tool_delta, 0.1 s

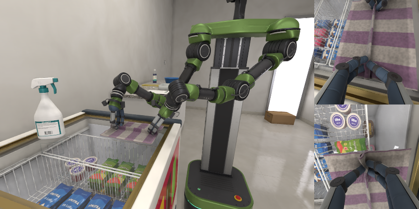R -201 303 709, 1 100 1, 29 -1 96, 2, tips 0 -11 146, 12 7 148, -12 8 148. L -20 302 654, -56 83 -6, 21 22 95, 0, tips 0 8 146, 12 -5 148, -12 -8 147. Camera 1163, 0 25 97, 100 -1 0

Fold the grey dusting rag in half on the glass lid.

R500500502500500500498t500510496i500493497m500492497 L499501502500500500500t500467478i500528483m500528485
